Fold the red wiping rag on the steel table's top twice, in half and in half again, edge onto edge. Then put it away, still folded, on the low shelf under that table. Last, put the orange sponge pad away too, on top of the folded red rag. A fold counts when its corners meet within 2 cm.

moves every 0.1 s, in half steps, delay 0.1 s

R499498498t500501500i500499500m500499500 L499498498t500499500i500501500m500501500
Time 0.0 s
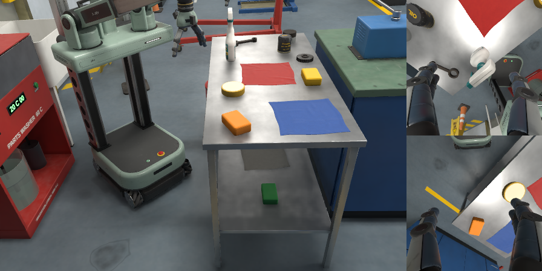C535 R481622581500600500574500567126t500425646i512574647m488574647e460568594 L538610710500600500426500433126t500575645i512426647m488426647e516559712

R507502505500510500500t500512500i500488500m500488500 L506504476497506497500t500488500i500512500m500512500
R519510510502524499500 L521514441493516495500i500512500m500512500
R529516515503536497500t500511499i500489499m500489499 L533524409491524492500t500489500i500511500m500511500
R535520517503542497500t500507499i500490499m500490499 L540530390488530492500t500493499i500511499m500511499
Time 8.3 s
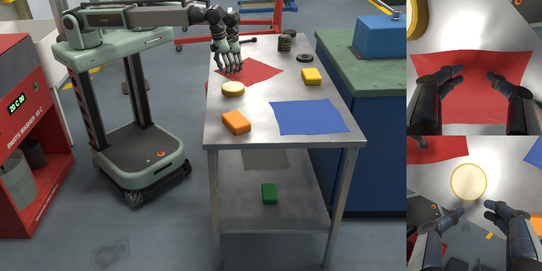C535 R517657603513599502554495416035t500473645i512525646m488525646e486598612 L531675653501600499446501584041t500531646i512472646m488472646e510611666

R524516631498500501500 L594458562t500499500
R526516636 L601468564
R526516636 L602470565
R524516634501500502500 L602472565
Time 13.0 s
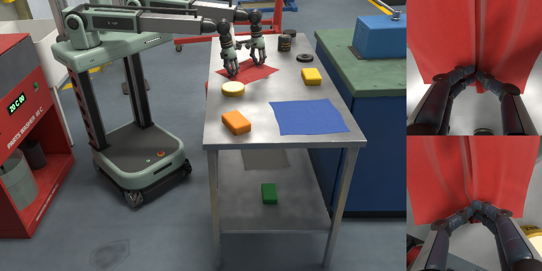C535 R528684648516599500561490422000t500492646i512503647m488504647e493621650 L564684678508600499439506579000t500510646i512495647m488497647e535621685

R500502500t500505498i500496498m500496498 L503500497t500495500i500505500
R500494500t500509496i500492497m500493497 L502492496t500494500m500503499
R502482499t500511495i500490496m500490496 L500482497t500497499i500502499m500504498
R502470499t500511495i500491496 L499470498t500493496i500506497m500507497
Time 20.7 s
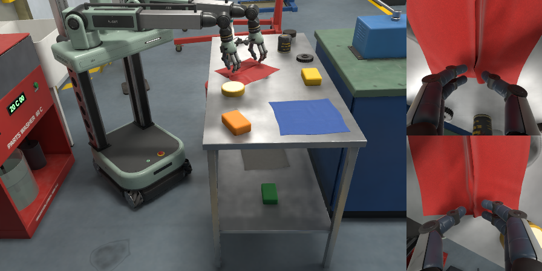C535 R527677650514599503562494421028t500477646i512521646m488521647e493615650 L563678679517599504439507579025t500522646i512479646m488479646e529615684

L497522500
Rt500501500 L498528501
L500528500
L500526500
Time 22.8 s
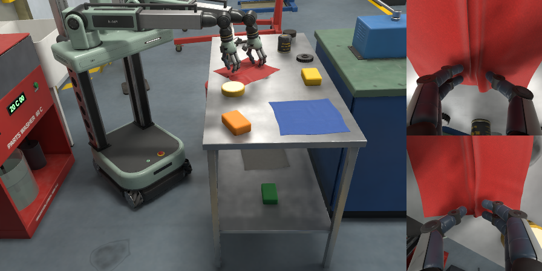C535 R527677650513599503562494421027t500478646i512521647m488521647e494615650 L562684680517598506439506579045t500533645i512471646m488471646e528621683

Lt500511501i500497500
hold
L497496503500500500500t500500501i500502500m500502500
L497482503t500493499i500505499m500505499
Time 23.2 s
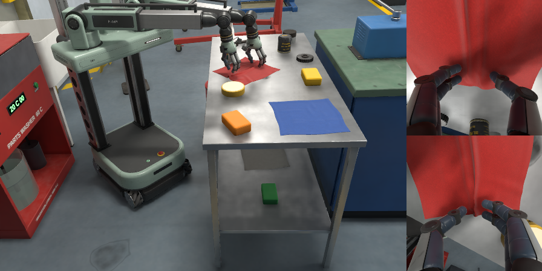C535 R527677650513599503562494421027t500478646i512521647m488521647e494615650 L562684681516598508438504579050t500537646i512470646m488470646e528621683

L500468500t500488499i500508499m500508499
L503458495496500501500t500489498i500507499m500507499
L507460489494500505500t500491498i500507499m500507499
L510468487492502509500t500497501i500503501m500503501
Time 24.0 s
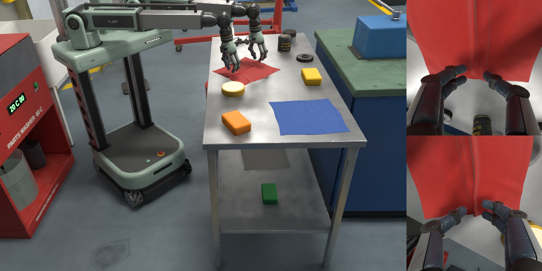C535 R527677650513599503562494421027t500478646i512521647m488521647e494615650 L564677679512599502439505579026t500523645i512479646m488479646e532614684

Lt500498500i500501500m500501500
Lt500496499i500503499m500503499
Lt500502501i500499501m500498501
Lt500501501
Li500498501m500498501
R500506500
R500522500502500499500
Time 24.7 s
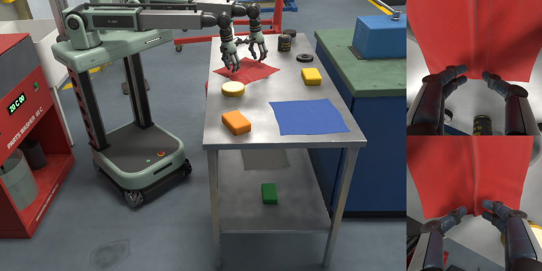C535 R527677650513599503562494421027t500478646i512521647m488521647e494615650 L564677679512599502439505579026t500522646i512479647m488479647e532614684

R500532500
R499536498
R499532498
R499526498
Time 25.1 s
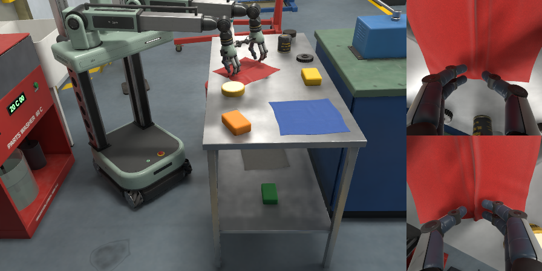C535 R527682650513599503562494421027t500478646i512521647m488521647e494620650 L564677679512599502439505579026t500522646i512479647m488479647e532614684

R499518498
R499510498
Rt500498500i500502500m500502500
R497504500t500497500
R494504502t500494500i500504500m500504500
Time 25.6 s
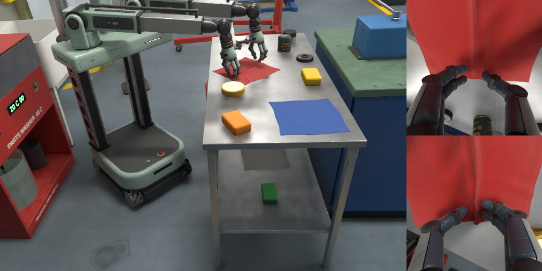C535 R527684650514599504562494421028t500478645i512523647m488523647e494621650 L564677679512599502439505579026t500522646i512479647m488479647e532614684

R494502505t500493501
R492502506503500500500t500490501i500505500m500505500
R494502505t500490501
R494502505t500488501i500505500m500505500
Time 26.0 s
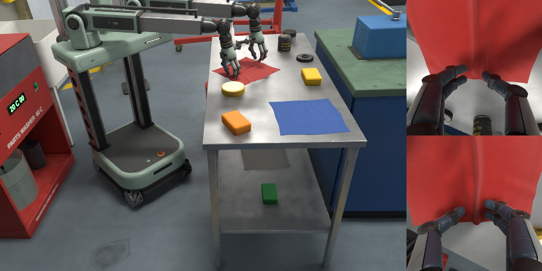C535 R526684651514599505561495421040t500470645i512528647m488528647e493621650 L564677679512599502439505579026t500522646i512479647m488479647e532614684

R494502505t500490501
R494502505
hold
R497496503 L497498500t500501500i500499500m500499500
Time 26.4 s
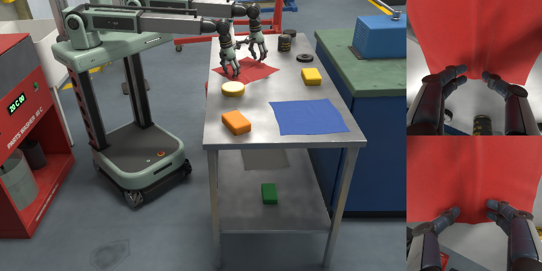C535 R526684651513599505561496421049t500465645i512530647m488530647e493621650 L564677679512599502439505579026t500522646i512479647m488479647e532614684

R497482503t500498501 L494498502502500499500
R497468503498500501500t500510500i500495500m500495500 L493498504
R496458501497500503500t500512500 L490498503502498496500
R496460501497502505500t500512500i500495500m500495500 L488498505502498496500
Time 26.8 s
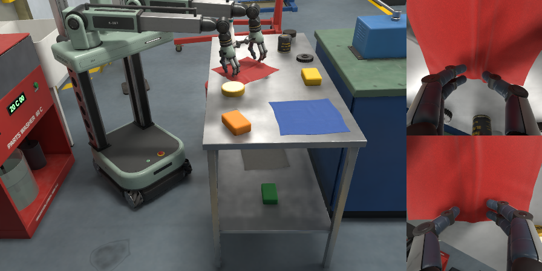C535 R525681652513599504561496421040t500470646i512527647m488527647e492618651 L563677679512599503439505579027t500523646i512478647m488478647e531615685

R496468501495502507500t500506500i500495500m500495500 L488498505502498496500
R496480501495500507500t500503499i500497500m500497500 L490498506502500496500
Rt500506498i500494499m500494499
Rt500503500i500499500m500499500
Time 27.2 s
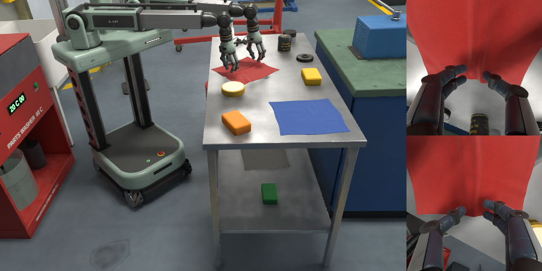C535 R525677652509600502561496421026t500478645i512522646m488522646e494615652 L561677681515599504438506579027t500523646i512478647m488478647e528615685

Rt500500501i500499500m500499500
hold
Rt500498500
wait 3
R494506505497504503500t500502500i500499500m500499500 L499504498499504498500t500498500i500502500m500501500
R491514511495508507500t500505498i500496499m500497499 L497512500497506497500t500495499i500504499m500504499
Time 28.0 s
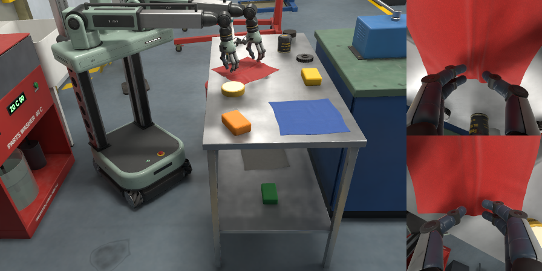C535 R525677652509600502561496421028t500477645i512522647m488522646e494615653 L561677681515599504439506579027t500523646i512478647m488478647e528615685

R491520511495506507500t500501500i500499500m500499500 L497520500t500499500i500501500m500501500
R494524505497504505500t500504499i500496499m500496499 L497524500t500496499i500504499m500504499
R497526503t500500501i500500501m500500501 L499524498t500498500i500503500m500503500
R498526501t500504499i500497499m500497499 L499524498t500497499i500502499m500502499
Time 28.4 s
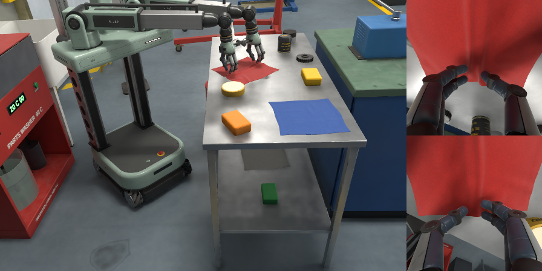C535 R523681653506600499559496419021t500481645i512519646m488519646e495618655 L561681681516599502441508580020t500519645i512482646m488482646e527618686

R498524501t500500501i500500501m500500501 L499524498t500499500i500501500m500502500
R497520500t500504499i500496499m500496499 L498520501t500498500i500502500
R499514498t500500501i500499500m500500501 L500514500t500500501i500500501
Rt500504499i500496499m500496499 Lt500498500i500502500m500501500
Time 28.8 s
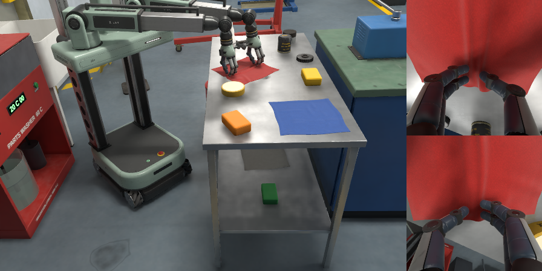C535 R523685653505600499559496419017t500483645i512517646m488517646e495621655 L561684681516599502441508580016t500517645i512484646m488484646e527621686

Rt500503501i500496501m500496501 Lt500494499i500505499m500504499
R500502500497500500500t500503501 L500504500497500500500t500492497i500507497m500507498
R500502500t500503501i500496501m500496501 L500504500496500501500t500492497i500507498
Rt500504501i500495500m500495500 L500502500494500500500m500505499
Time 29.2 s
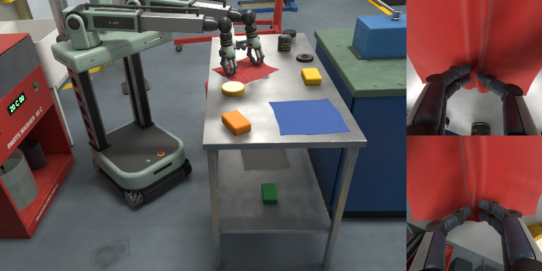C535 R523684654505600498559495419009t500487645i512513647m488513647e495621656 L561685681516599501441509580003t500510642i512489644m488489645e527621687

R499504498497500500500t500504501i500494500m500494500 Li500503500
Rt500504501i500494500m500494500 Lt500498500i500502500m500503500
R499506498t500504501i500494500m500494500 Lt500498500i500502500
Rt500492500i500506499m500506499
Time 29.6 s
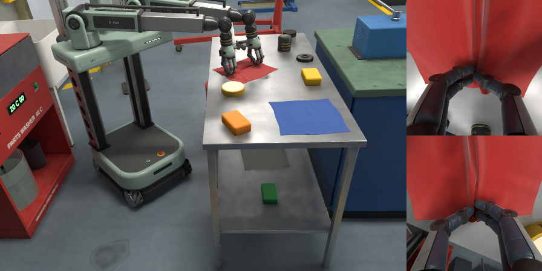C535 R523684654506600497559494419000t500493645i512507647m488507647e495621656 L561685681516599500441510580000t500507642i512492644m488492645e527622687

R499502498503500500500t500482500i500515499m500516499 L499496498506500500500t500503501i500498501m500498500
R500496497506500500500t500479499i500517499m500519499 L499490498510500499500t500510503i500491502m500491502
R499488498t500481500i500510500m500512500 L500484497t500515503i500487502m500487502
R499482498t500487500i500503500m500503500 L499478496i500488502
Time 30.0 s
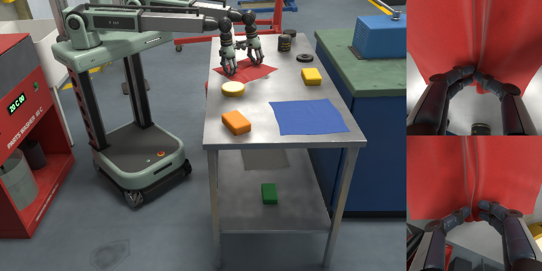C535 R523684653505600499559496419026t500477645i512520646m488521646e495621655 L561684681516599502441508580007t500512644i512488645m488488645e527621686

R499476498t500499501m500498501 L499474498503500500500i500493501
R499472498t500505501 L499474498
R499474498t500507501 L499476498
R499476498t500505500 L499478498
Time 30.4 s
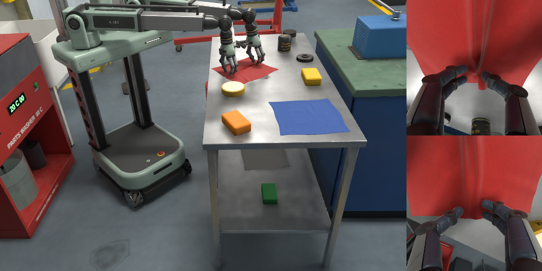C535 R523681653505600499559496419029t500475645i512521646m488521647e495618655 L561680681516599504441506580025t500522645i512479646m488479647e527618685

R499482498t500503500 L499482498
L499486498
R497492500
hold
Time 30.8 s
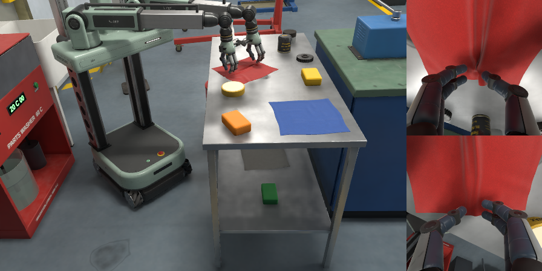C535 R523679653505600499559496419026t500478645i512521646m488521647e495616655 L561678681516599504441506580025t500522645i512479646m488479647e527616685

hold
R500498500
hold
hold
R495508504497504500500t500499500i500501500m500501500 L499508498500504497500t500501500i500499500m500499500
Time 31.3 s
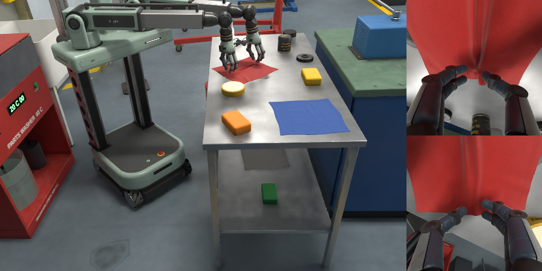C535 R523678653505600499559496419026t500478645i512521646m488521647e495616655 L561678681516599504441506580025t500522645i512479646m488479647e527616685

R494518508497506500500 L497516500502508496500
R494526508497506500500 L497524500502508496500
R497528505 L497526500
R498526501 L500526500
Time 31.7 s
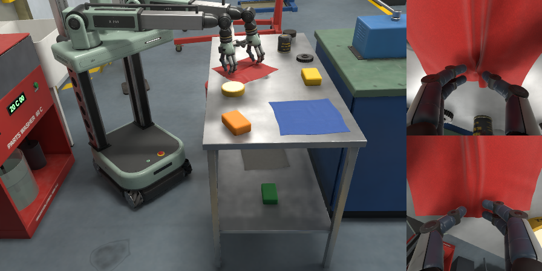C535 R523682655505600498557495418028t500477645i512522646m488522647e494619657 L561682681518598504444507582027t500523645i512478647m488478647e526619685

R499522498 L500524500
R499514498 L500516500
hold
R499506498 Lt500500501
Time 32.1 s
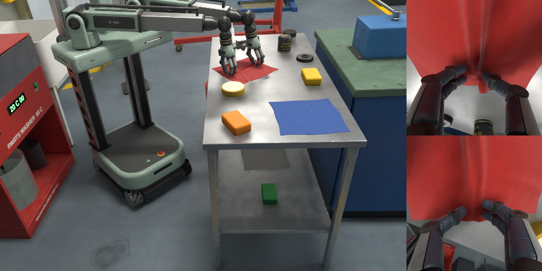C535 R523684655505600498556495418027t500477645i512522646m488522647e495621657 L561684681518598504444507583026t500522645i512478647m488478647e526621685

Lt500501501
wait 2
Rt500503501i500496501m500494500 Lt500497501i500505500m500505500
R500506497498500501500 L500504497497500500500
Rt500503501i500495500m500494500 L500506497494500500500t500496501i500505500m500505500
R500508497497500500500t500504501i500494500m500494500 Lt500495500i500505500m500505500
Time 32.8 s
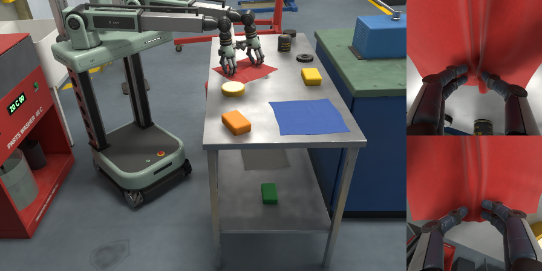C535 R523684655505600498556495418020t500481645i512519647m488518647e495621657 L561684681518598504444507583021t500520646i512482647m488482647e526621685

Rt500504501i500494500m500494500 L500508497494500500500t500495500i500505500m500505500
R500508497497500500500t500504501i500494500m500494500 L500508497493500501500t500495500i500505500m500505500
R500510497496500501500t500504500i500494499m500494499 L502508499t500495500i500505500m500505500
Rt500504500i500494499m500494499 L502508499494500500500t500496500i500505500m500505500
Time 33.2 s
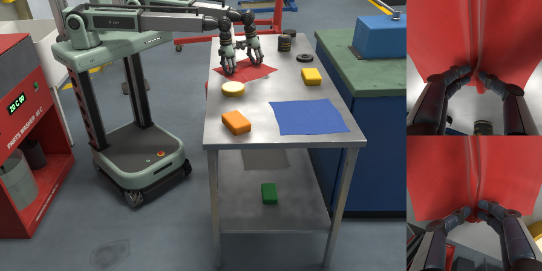C535 R523684655505600497557494418006t500488645i512512647m488510647e495621658 L561684681518598501444509582009t500514645i512488647m488488647e526621687

Rt500504501i500494500m500494500 Lt500496501i500505500m500505500
Ri500495500 L500508497497500500500t500497501i500505500m500505500
Rt500502501i500495500m500496500 Lt500497501i500505500m500505500
Rt500504501i500494500m500494500 L502506499t500496500i500505500m500505500
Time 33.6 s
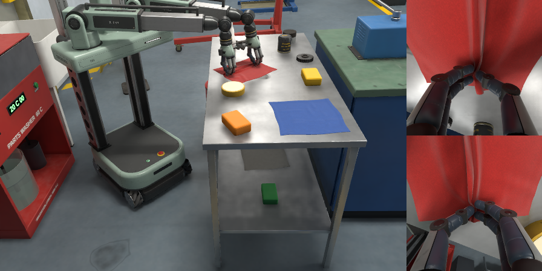C535 R523684655505600496557494418000t500492645i512508647m488506647e495621658 L561684681518598500444511582000t500510645i512493647m488493647e526621688

R500502497t500499500i500494499 L502500499t500496500i500505500m500506500
R500494497t500501500i500497499m500498499 L502492499t500495500i500505500m500506499
R500484497t500506497i500493497m500494497 L500482497t500498499i500502499m500503498
R500472500t500511496i500491496m500492496 L500470497t500493497i500505498m500507497
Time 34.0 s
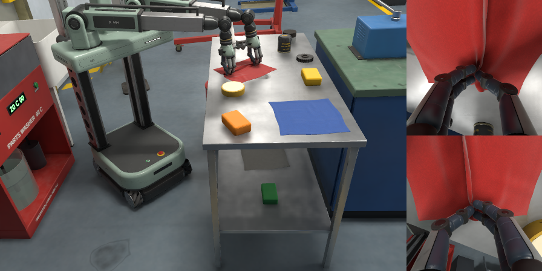C535 R523684655505600495557494418000t500491646i512505648m488504647e495620658 L561684681517598499444511582000t500509647i512495648m488495648e526620688

R500460500t500512495i500490496m500491496 L497458497t500489495i500508496m500510496
R501456502 L496454498t500490496m500509497
R500466500 L496466498t500493497i500505498m500506497
R500480500
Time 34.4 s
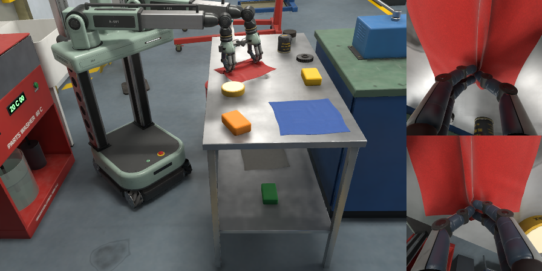C535 R523678655505600495557494418000t500492646i512505648m488503647e495615658 L561677680518598499444511582000t500509646i512496647m488496648e526615688

hold
hold
hold
hold
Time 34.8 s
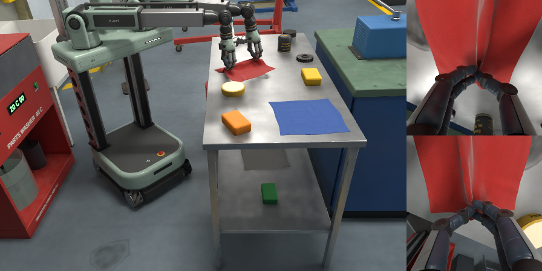C535 R523677655505600495557494418000t500492646i512505648m488503647e495615658 L561676680518598499444511582000t500509646i512496647m488496647e526615687

R488458513506500495500 L490458513504500507500
R476420528512500490500 L480422530509500516500
R464394544516500484500 L469394547511500522500
R456390553517500483500 L461390559511498525500i500505498m500507497
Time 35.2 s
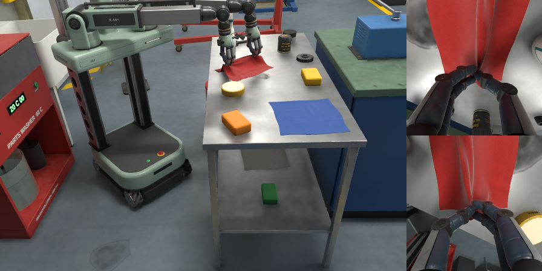C535 R521668659509600500556495417000t500492646i512505648m488503647e490607659 L558667684511599502444504582000t500509646i512496647m488496647e527607689

R452400561518498485500 L453400568512498527500t500491497i500506498m500508497
R451414563517498486500 L453414571511500525500t500490496i500507497
R463442547 L464440554508500519500i500508497m500509497
R478468527 Lt500489495i500508496m500510496
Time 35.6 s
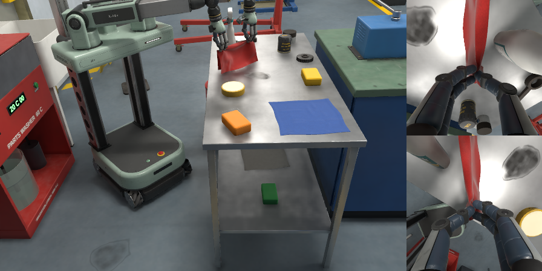C535 R513653669518598509557497418000t500492646i512505648m488503647e478596663 L551653696498600508444492582000t500509646i512496647m488496648e528595695

R491486511504500499500 Lt500488494i500509496m500511495
Lt500491496i500507497m500508496
Lt500493497i500505498m500506497
R499498498
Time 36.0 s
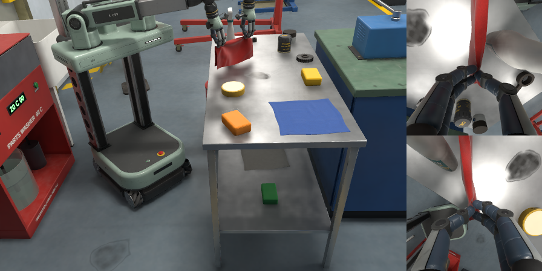C535 R513652670518598510557498418000t500492646i512505648m488503647e477594663 L550652697496600509444491582000t500509646i512496647m488496648e528594696

hold
hold
hold
hold
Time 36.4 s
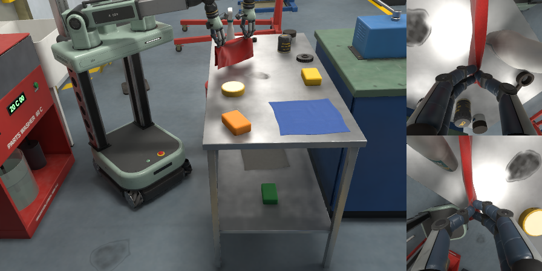C535 R513652670518598510557499418000t500492646i512505648m488503647e477594663 L550652697496600509444490582000t500509646i512496647m488496648e528594696

hold
hold
hold
hold
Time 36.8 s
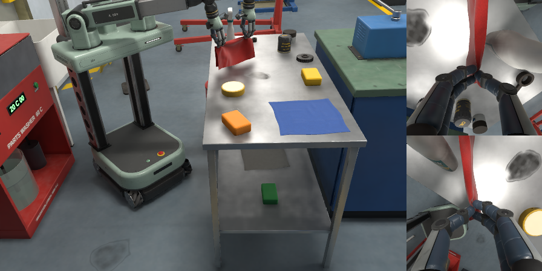C535 R513652670518598510557499418000t500492646i512505648m488503647e477594663 L550652697496600509444490582000t500509646i512496647m488496648e528594696

R496504501502500496500 L495504504503500503500
R494510502505500493500 L494510505504500507500
R502522490506500495500 L502522493
R513532476505500496500 L515530477
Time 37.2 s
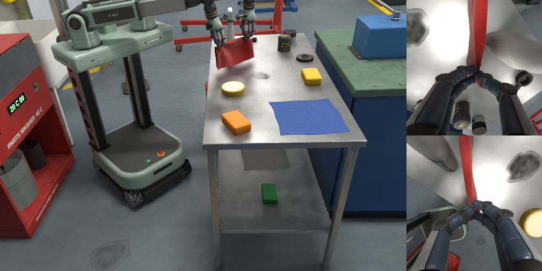C535 R513654670520597512557499418000t500492646i512505648m488503647e475596663 L550653697493599510444488582000t500509646i512496647m488496648e529595696

R526534460 L526534460
R533530449 L531532450
R536528443 L536530443
R538532439 L538530439
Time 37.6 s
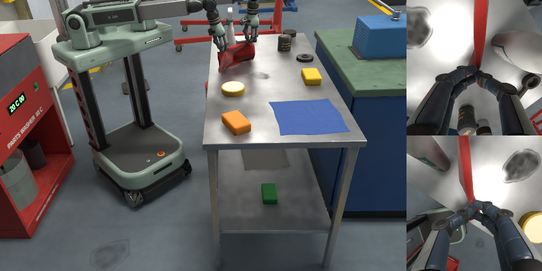C535 R517659663520597513557499418000t500492646i512505648m488503647e480601656 L555659690493599511444487582000t500509646i512496647m488496648e535600689

R538538439 L539538441
R537544442 L539544441
R536550443 L537550442
R536554443 L536554443
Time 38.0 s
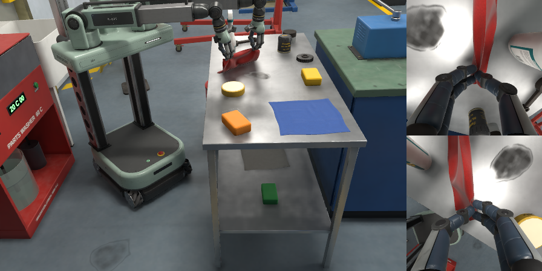C535 R524667653520597513557499418000t500492646i512505648m488503647e486607648 L562667680493599511444487582000t500509646i512496647m488496648e541606681

R534556445 L534556445
R531558447 L531558447
R530554451500500497500 L531554453
R526550457499500496500 L526548457
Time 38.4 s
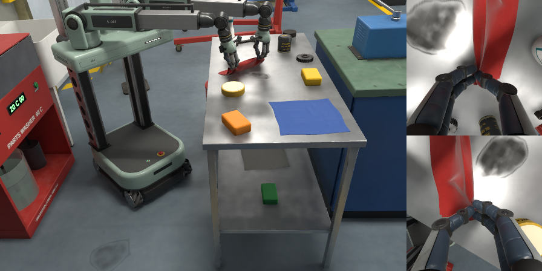C535 R529675645521597513557499418000t500492646i512505648m488503647e492615641 L567675672492599511444487582000t500509646i512496647m488496648e547614674

R522542463498500491500 L523540465500500497500
R517534470498500491500t500511495i500491495m500493496 L518534472499500496500i500504498
R509522479499500493500t500503497i500498497m500500498 L510522481t500499498i500498499m500499498
Rt500490499i500512499m500514500 Lt500511499i500486500m500487499
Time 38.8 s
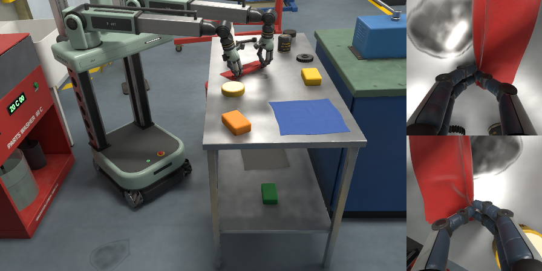C535 R532682640524596513557497418000t500493645i512506647m488503646e493620637 L570682667494599510444488582000t500509646i512496647m488496647e550619669

Rt500480500i500520499m500517500 Lt500518500i500480500m500484499
Rt500480501m500519501 Lt500518500i500482500m500482500
Ri500514500m500515500 L499498498i500487500m500485500
Rm500510500
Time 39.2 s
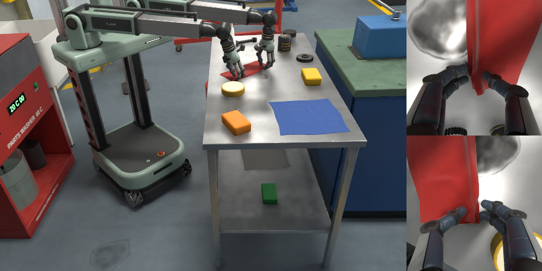C535 R533682640525596513557496418035t500473646i512525646m488523646e493621636 L570682667494599510444488582034t500527645i512476647m488476646e550619669

Li500496500m500495500
hold
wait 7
R500492497 L499492498
R501456486 L494460492
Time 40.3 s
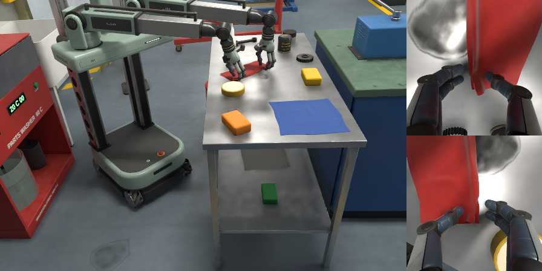C535 R533682640525596513557496418038t500472645i512527646m488527646e493621636 L570682667494599510444488582038t500528645i512473647m488473646e550619669

R504416471499500498500t500494500i500506500m500506500 L488428486500502500500
R501394455495494497500t500482500i500518500m500518500 L480420486500512500500
R496396446489488496500t500472500i500529500m500529500 L475436489497524500500
R492416441480478498500t500468500i500529500m500529500 L472458495497536500500
